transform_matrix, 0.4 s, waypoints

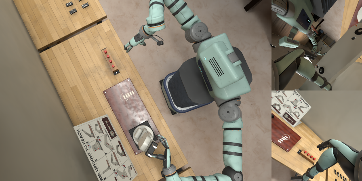R 463 -252 1096, 0 0 -100, 100 0 0, 81, tips 13 -10 103, 18 89 104, 3 90 105. L 553 242 1113, 62 -78 0, 78 62 0, 81, tips 13 10 103, 18 -89 104, 3 -90 105. Base. Camera 591 94 2055, -5 -14 -99, -94 34 0
right matrix: 0.000 1.000 -0.004 0.463 1.000 0.000 -0.003 -0.252 -0.003 -0.004 -1.000 1.096; gripper: 0.081; thumb: 0.013 -0.010 0.103; index: 0.018 0.089 0.104; middle: 0.003 0.090 0.105
left matrix: 0.001 0.785 0.620 0.553 0.000 0.620 -0.785 0.242 -1.000 0.001 0.001 1.113; gripper: 0.081; thumb: 0.013 0.010 0.103; index: 0.018 -0.089 0.104; middle: 0.003 -0.090 0.105
base: 0.000 0.000 0.000

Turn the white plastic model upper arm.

right matrix: 0.000 1.000 -0.004 0.463 1.000 0.000 -0.002 -0.252 -0.002 -0.004 -1.000 1.095
left matrix: 0.001 0.781 0.624 0.571 -0.001 0.624 -0.781 0.218 -1.000 0.000 0.002 1.112
